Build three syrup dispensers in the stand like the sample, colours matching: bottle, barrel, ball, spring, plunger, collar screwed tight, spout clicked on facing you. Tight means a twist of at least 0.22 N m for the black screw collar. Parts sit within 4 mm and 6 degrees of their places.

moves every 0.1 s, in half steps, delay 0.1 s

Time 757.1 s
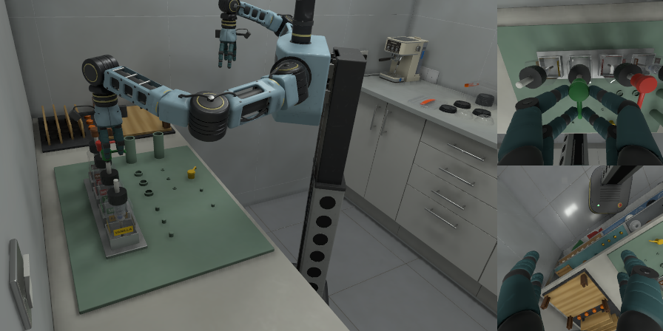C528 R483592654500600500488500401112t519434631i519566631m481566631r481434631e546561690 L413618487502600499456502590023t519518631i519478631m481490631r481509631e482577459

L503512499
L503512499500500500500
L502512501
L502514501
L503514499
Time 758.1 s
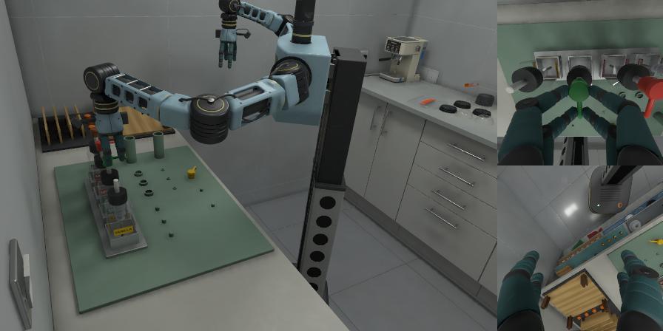C528 R483592654500600500488500401112t519434631i519566631m481566631r481434631e546561690 L414622487502600499456502590023t519518631i519479631m481491631r481509631e483579459

Lt500494498i500510497m500510495r500491496
L501502498t500498500i500503500m500503499r500497499
Lt500501500i500499500m500499500r500501500
Lt500503500i500497500m500497500r500503500
Lt500505500i500495500m500495500r500505500
Lt500510500i500490500m500483500r500517500
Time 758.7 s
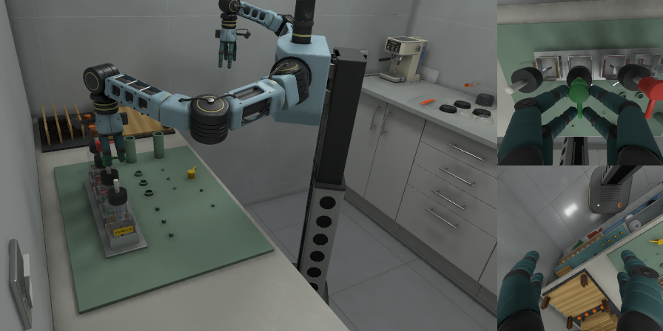C528 R483592654500600500488500401112t519434631i519566631m481566631r481434631e546561690 L413622487502600499456502590029t519521631i519476631m481488631r481512631e483579459

Lt500506500i500495500m500485500r500515500
Lt500503500i500501500m500489500r500511500
Li500503500m500496500r500504500
hold
L503496499
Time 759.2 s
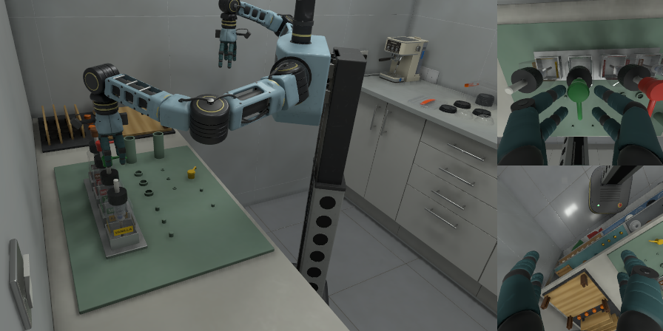C528 R483592654500600500488500401112t519434631i519566631m481566631r481434631e546561690 L413622487502600499456502590038t519527631i519473631m481474631r481526631e483579459

L503486499
L503472499
L503466499
L503466499
hold
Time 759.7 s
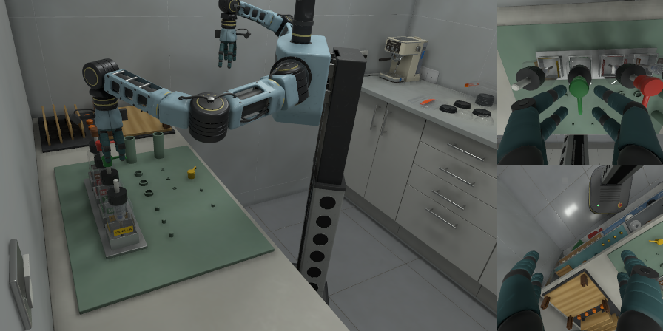C528 R483592654500600500488500401112t519434631i519566631m481566631r481434631e546561690 L413618486502600499456502590037t519527631i519473631m481474631r481526631e482577459

L502488501
hold
L503498499
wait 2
L501498498t500495500i500505500m500505500r500495500
L496498495
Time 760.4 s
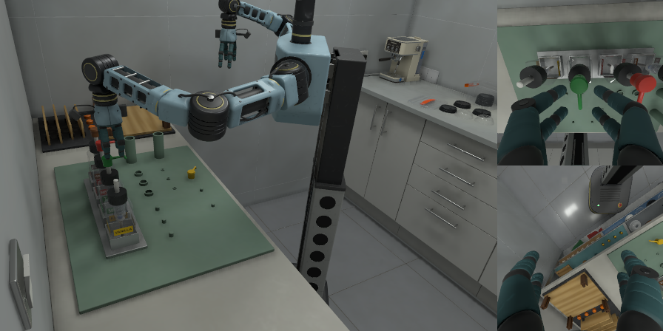C528 R483592654500600500488500401112t519434631i519566631m481566631r481434631e546561690 L413616486502600499456502590037t519527631i519473631m481474631r481526631e482577459

L492498494t500495500i500505500m500505500r500495500
L490498493t500495500i500505500m500505500r500495500
L490498493t500495500i500505500m500505500r500495500
L490498493t500495500i500505500m500505500r500495500
L490498493t500495500i500505500m500505500r500495500
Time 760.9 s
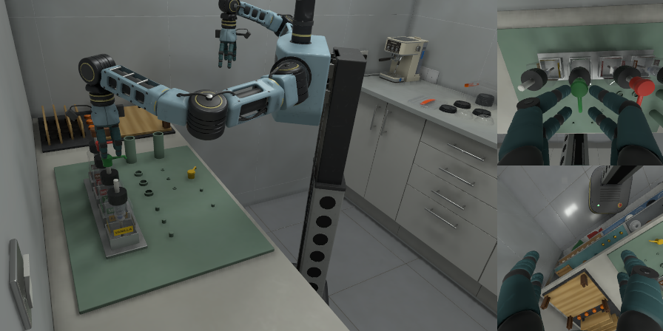C528 R483592654500600500488500401112t519434631i519566631m481566631r481434631e546561690 L411616485503600499456502590021t519518631i519481631m481481631r481519631e481577461

L490498493t500495500i500505500m500505500r500495500
L490498490t500495500i500505500m500505500r500495500
L490498490t500495500i500505500m500505500r500495500
L490498490t500495500i500505500m500505500r500495500
L490498493t500495500i500505500m500505500r500495500
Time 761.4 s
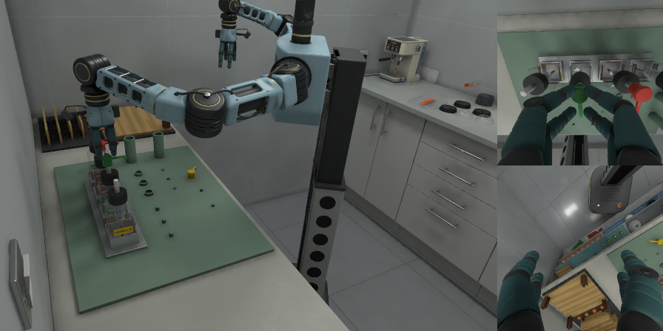C528 R483592654500600500488500401112t519434631i519566631m481566631r481434631e546561690 L409616484503600499456502590007t519511631i519488631m481488631r481512631e479576462

L490498493t500495500i500505500m500505500r500495500
L490496493t500495500i500505500m500505500r500495500
L490496493t500499499i500501499m500502499r500498499
L490498493t500494497i500510496m500510496r500490496
L493502493t500496498i500507497m500506497r500494497
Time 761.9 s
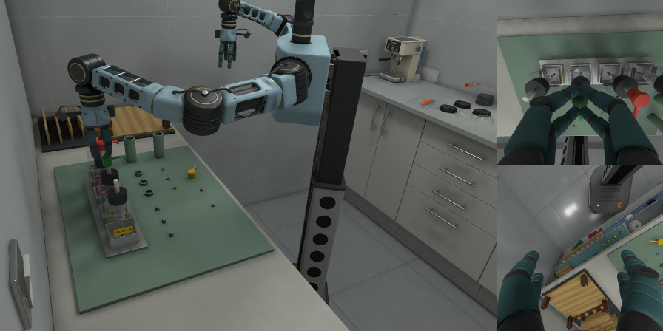C528 R483592654500600500488500401112t519434631i519566631m481566631r481434631e546561690 L406616482503600499456502590000t519506631i519492631m481493631r481507631e478575464

L496506495t500495498i500508497m500508497r500493497
L499508497t500496499i500505498m500505498r500495498
L501512498
L503512499
L503514499t500497499
